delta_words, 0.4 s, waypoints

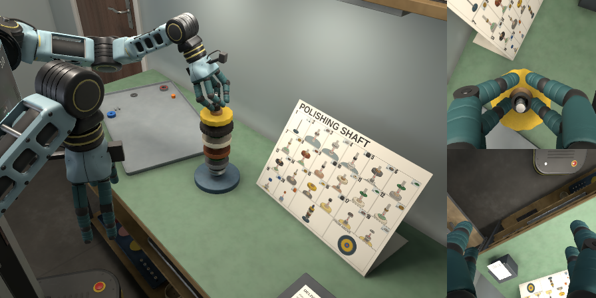R -208 459 451, 0 100 0, -20 0 98, 112, tips 19 -66 131, 19 66 131, -19 66 131, -19 -66 131. L -10 523 909, 44 87 -24, -49 0 -87, 6, tips 19 12 129, 19 -10 128, -19 -18 131, -19 18 131. Base. Camera 812, 0 60 80, 100 0 0

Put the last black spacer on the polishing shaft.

R right 0 tipaway 0 L right 1 down 2 tipaway 0 open 44t500522502i500476503m500483501r500517500 B500500500
